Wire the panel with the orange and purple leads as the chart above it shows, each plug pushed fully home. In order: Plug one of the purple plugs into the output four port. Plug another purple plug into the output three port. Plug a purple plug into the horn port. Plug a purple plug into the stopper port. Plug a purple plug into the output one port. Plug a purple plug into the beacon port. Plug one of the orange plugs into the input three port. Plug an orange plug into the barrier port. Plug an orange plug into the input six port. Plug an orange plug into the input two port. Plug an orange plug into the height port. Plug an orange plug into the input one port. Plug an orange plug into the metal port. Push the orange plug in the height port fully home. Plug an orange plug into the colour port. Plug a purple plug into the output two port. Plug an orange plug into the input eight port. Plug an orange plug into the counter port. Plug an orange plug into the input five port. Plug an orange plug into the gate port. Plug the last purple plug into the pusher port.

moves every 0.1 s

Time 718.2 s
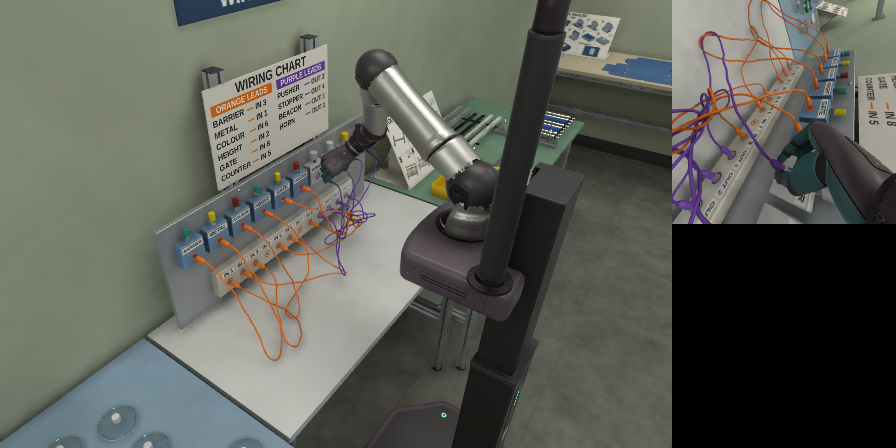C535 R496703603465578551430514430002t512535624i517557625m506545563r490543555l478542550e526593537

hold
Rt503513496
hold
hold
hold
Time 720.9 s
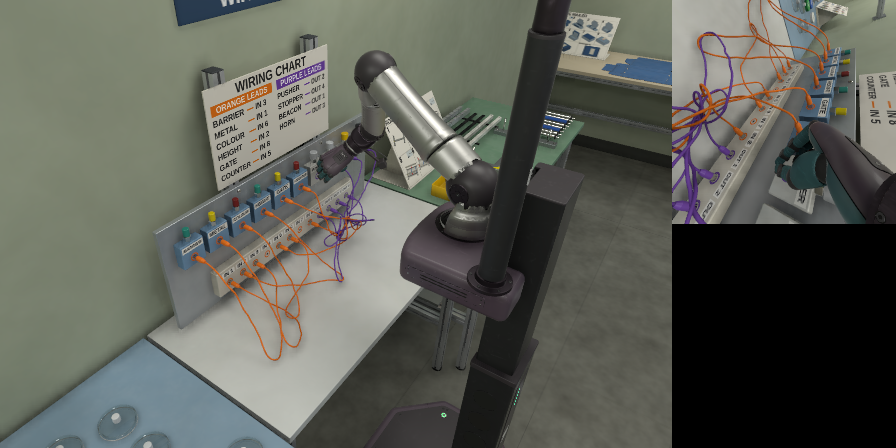C535 R495704604465578551430514430000t515543624i521551625m506543573r490540565l479539559e526594538

Rt504531485i504470484m500500497r500500497l501500497
R504498495500502500500t504525488i500474485l501500499
R509496488499503501500t506506496i501492495m500500501r500500501l500500501
R515494476499507501500t505485501i497517501m500500503r500500502
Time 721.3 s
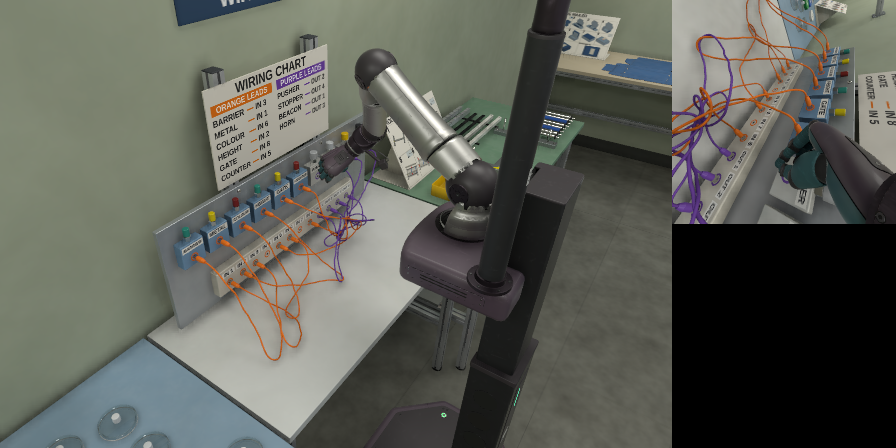C535 R496703601466579552428513432000t511544622i519550624m506543571r490540564l479539557e526593537

R521492463498510502500t505478502i497522501m500500504r500500502l500500502
R522495452497517503500r500500502l500500502
R519502444495524505500m500500501
R512510443494531506500e497482475
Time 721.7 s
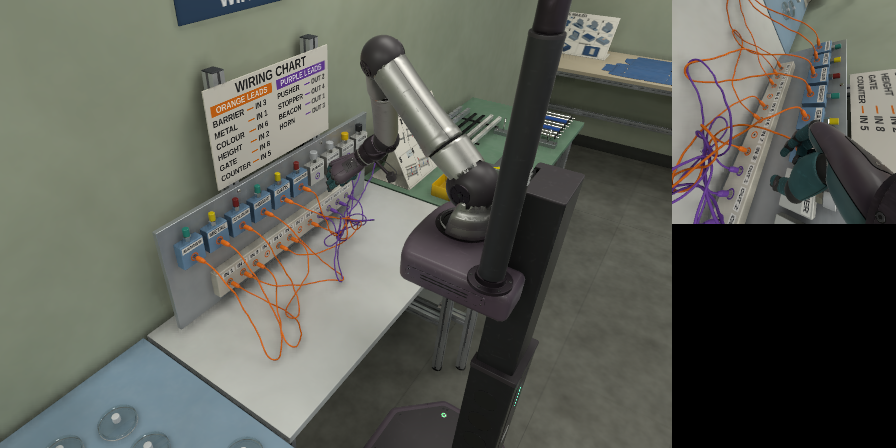C535 R503703586474579555415507449018t515524625i516570625m506543575r490540566l479539559e529584530

R505515445494535507500
R501518451495536508500
R499521456496535508500
R499524464497531507500
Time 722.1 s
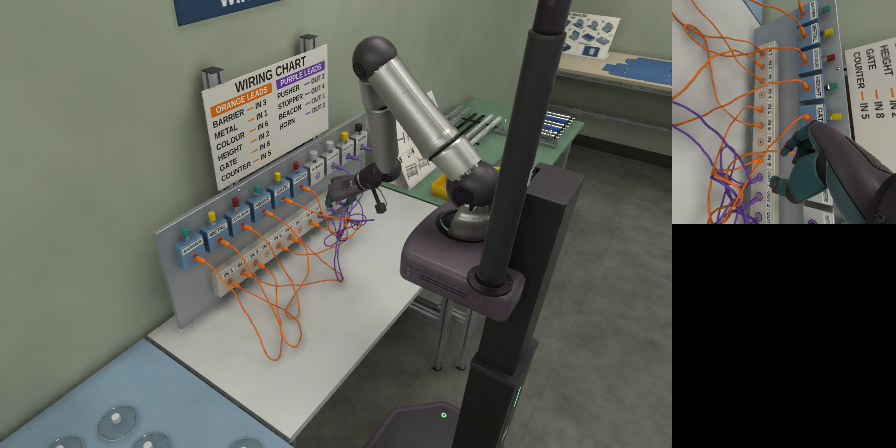C535 R504709569490581557401496487019t515523625i516571625m506543575r490540566l479539559e524582522

R500528473498524505500
R501531483500517504500
R502533491500510502500
R502534497
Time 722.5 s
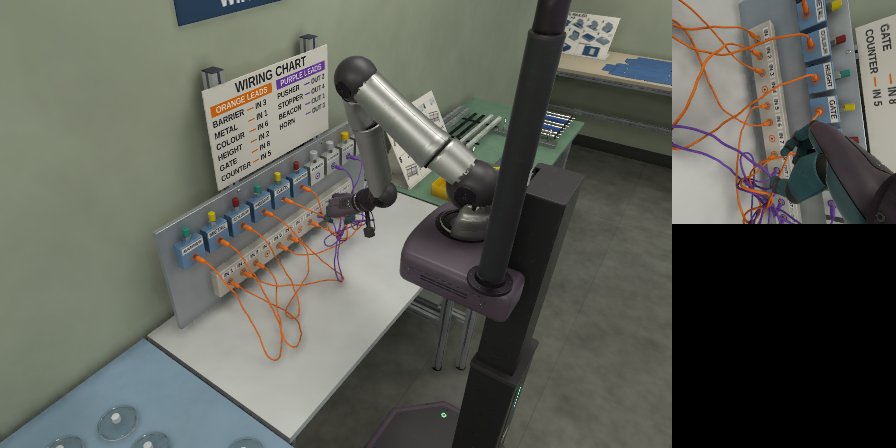C535 R504720563498582558401492507019t515523625i516571625m506543575r490540566l479539559e514592521

R501535501500502501500
R501534502
R501530501
R501522500
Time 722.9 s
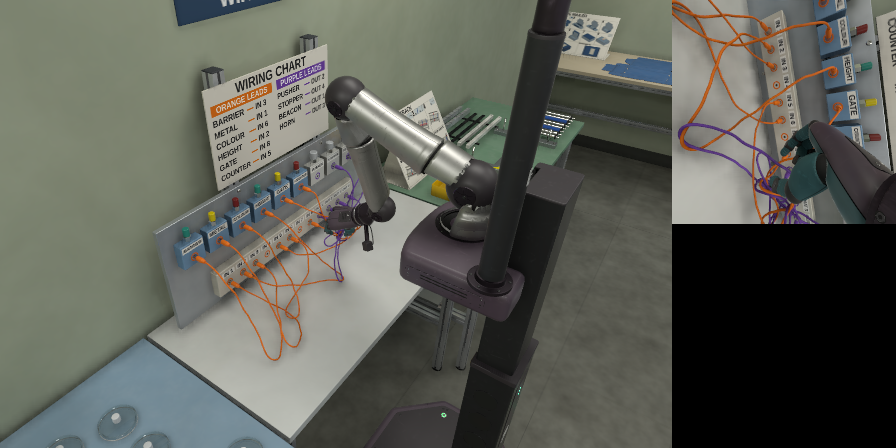C535 R504731564498582558401492508019t515523625i516571625m506543575r490540566l479539559e509605525

R501512500
hold
hold
hold
Rt500507500i499496500
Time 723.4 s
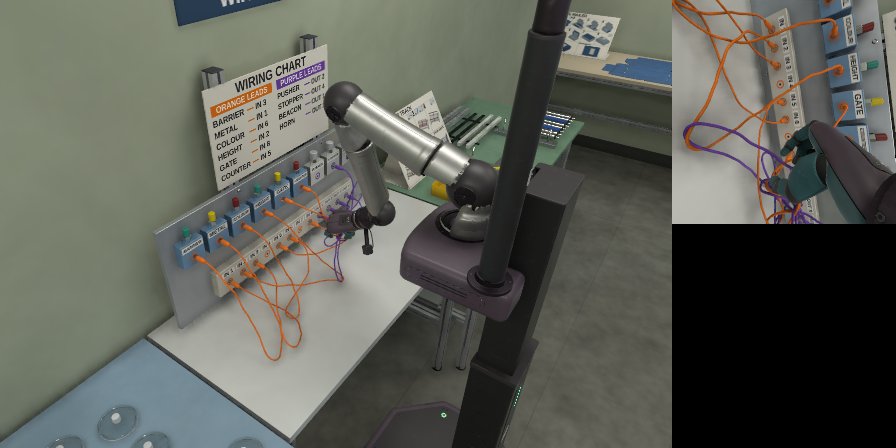C535 R504733564498582558401492508019t515523625i516570625m506543575r490540566l479539559e508608526

hold
Rt500507500i500495500
Rt500505500i500495500
Rt500505500i500495500
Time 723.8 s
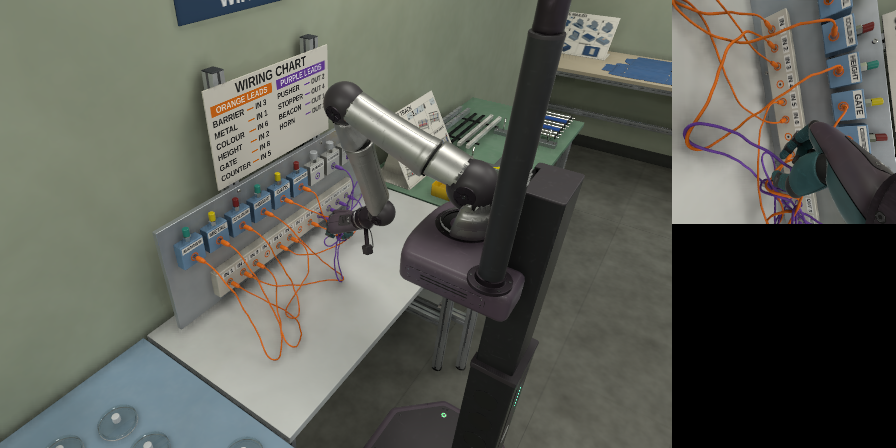C535 R504733564498582558401492508008t515531625i515565626m506543574r490540566l479539559e508608526

Rt500505500i500495500
Rt500505500i501494500
Rt500505500i501494500
Rt500505500i501494500
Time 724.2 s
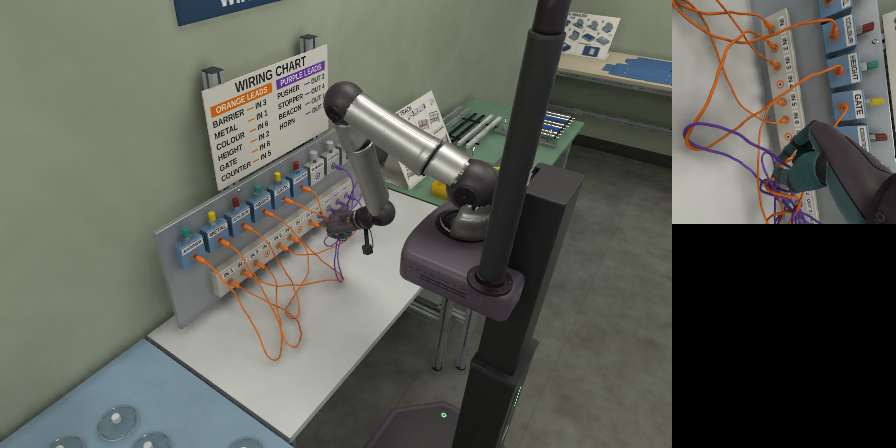C535 R504733564498582558401492508000t515537625i516558626m506543574r490540566l479539559e508608526

Rt500505500i500494500
Rt500505500i501494500
Rt500503499i500497499
Rt500508497i501493497m500500499r500500499l500500499
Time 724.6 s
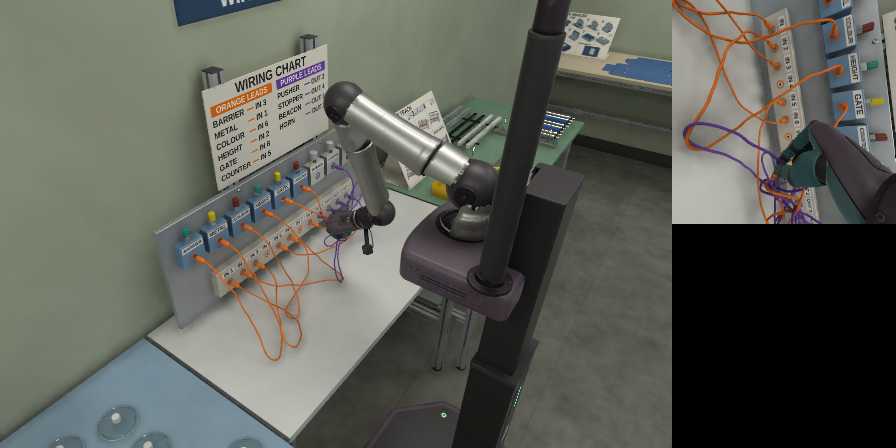C535 R504733564498582558401492508000t515541625i516552626m506543574r490540566l479539559e508608526

Rt501514495i502487495m500500497r500500497l500500497
Rt501518494i503485494l501500497
Rt501519494m500500497r500500497
Ri501486494m500500497r500500497l501501498
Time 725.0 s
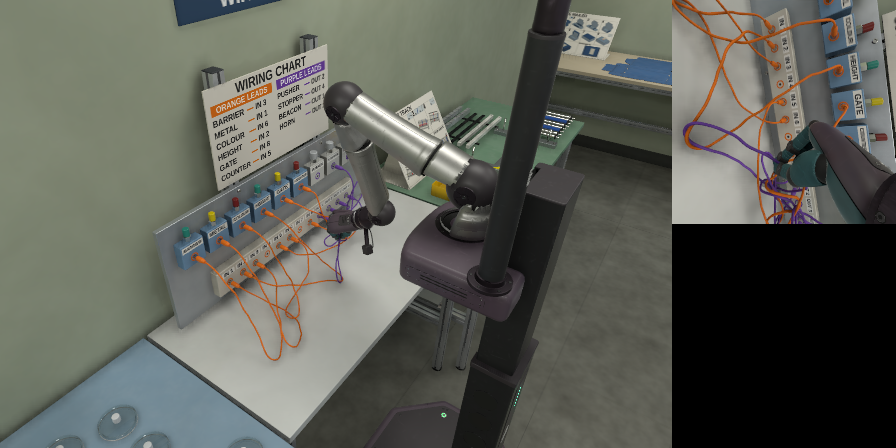C535 R504733564498582558401492508000t516542625i523549625m506543571r490540563l479539556e508608526

Rt500519494m500500497l500500498
R501499500t500520494m500500497r500500497l500500498
R501492500500500499500i494491496m500500497r500500497l500500498
R502483501500500498500m500500497l500501498
